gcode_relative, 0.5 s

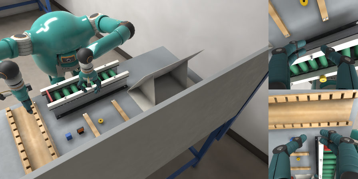R 481 -320 184, 1 0 -100, -100 -2 -1, 31, tips 0 -25 145, 12 24 146, -12 24 146. L 488 -20 138, -2 0 -100, -41 -91 0, 35, tips 0 27 145, 12 -26 147, -12 -25 146. Base. Camera 1206 -263 984, -53 39 -75, 55 84 5

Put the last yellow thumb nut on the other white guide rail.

T2 G91 G1 X57.3 Y-6.8 Z-18.9 A0.5 B-0.4 C53.4 S35.5
